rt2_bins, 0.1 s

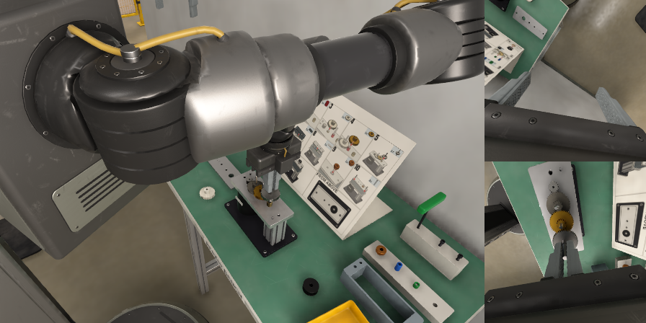R 376 -241 1000, 0 0 -100, 92 -40 0, 7. L 582 188 1256, 0 0 -100, 0 100 0, 110. Base. Camera -92 -473 1554, 61 41 -68, 55 -83 0

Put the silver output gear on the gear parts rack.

0 128 127 130 128 128 128 255 128 128 128 128 128 128 0 128 128 128
